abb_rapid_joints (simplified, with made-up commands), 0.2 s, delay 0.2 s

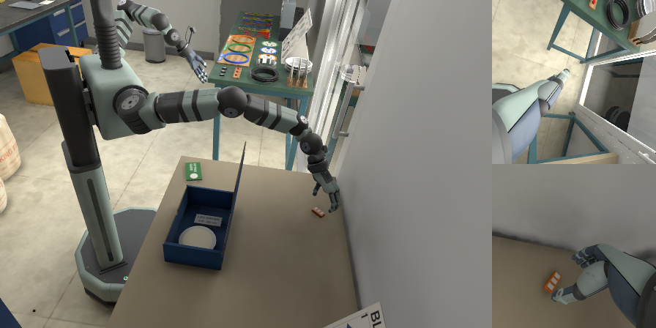R joints 117 36 2 50 45 -22 10, 536 -630 885, 0 0 -100, 18 -98 0, 68, tips 13 -1 104, 17 80 105, 3 80 105, -10 80 102. L joints 131 51 78 133 64 6 114, 481 115 1050, 66 -71 -23, -17 -45 88, 25, tips 46 -87 62, 23 -120 81, 4 -129 86, -15 -122 82. Torso joints 657. Base. Camera -140 -1119 1628, 45 64 -62, 85 -51 9
T_ROB_R: MoveAbsJ [117.0,35.7,1.7,49.8,45.2,-22.3,10.4], v10, fine, tool0;
T_ROB_R: g_MoveTo 67.7;
T_ROB_R: Set_thumb [12.6,-0.5,104.5];
T_ROB_R: Set_index [17.4,79.6,105.4];
T_ROB_R: Set_middle [3.4,80.0,105.0];
T_ROB_R: Set_ring [-10.2,80.3,101.9];
T_ROB_L: MoveAbsJ [131.0,51.5,78.3,133.5,64.1,5.5,114.1], v10, fine, tool0;
T_ROB_L: g_MoveTo 24.8;
T_ROB_L: Set_thumb [46.4,-87.2,62.3];
T_ROB_L: Set_index [22.7,-120.2,81.4];
T_ROB_L: Set_middle [3.8,-129.0,85.9];
T_ROB_L: Set_ring [-14.8,-121.7,81.8];
Set_torso [656.5];
Set_base [0.0,0.0,0.0];

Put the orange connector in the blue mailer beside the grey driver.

T_ROB_R: MoveAbsJ [110.3,36.4,3.8,48.0,42.3,-20.1,13.9], v150, fine, tool0;
T_ROB_R: g_MoveTo 58.2;
T_ROB_R: Set_thumb [12.6,4.6,104.5];
T_ROB_R: Set_index [17.4,74.6,105.4];
T_ROB_R: Set_middle [3.4,75.0,105.0];
T_ROB_R: Set_ring [-10.2,75.3,101.9];
T_ROB_L: Set_thumb [45.9,-87.4,62.4];
T_ROB_L: Set_index [22.3,-119.8,81.6];
T_ROB_L: Set_ring [-14.9,-121.7,81.9];
Set_base [-0.1,-0.1,0.0];
